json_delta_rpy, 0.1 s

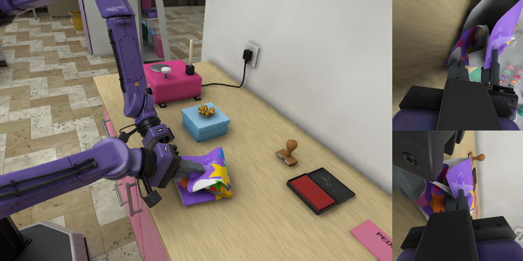R 657 177 60, 73 54 -41, 33 24 91, 6. L 589 189 17, 69 -45 -57, 47 -32 82, 3. Camera 759 -252 517, -20 77 -60, 95 30 7

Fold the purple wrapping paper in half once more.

{"right": {"position": {"x": -3.9, "y": -3.2, "z": -3.5}, "grip": 0.00}, "left": {"grip": 0.07}}
